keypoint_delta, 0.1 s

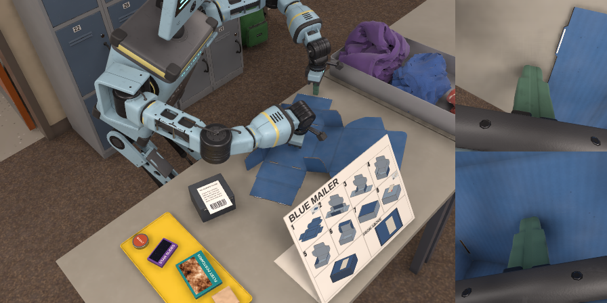R 144 1172 1159, -3 95 32, -33 29 -90, 0. L 255 1176 1455, 0 100 0, -39 0 -92, 0. Base. Camera 1188, -7 72 70, 100 9 0

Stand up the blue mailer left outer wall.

R500511500497500498497500498 L500503493499500500499500500 B500500500
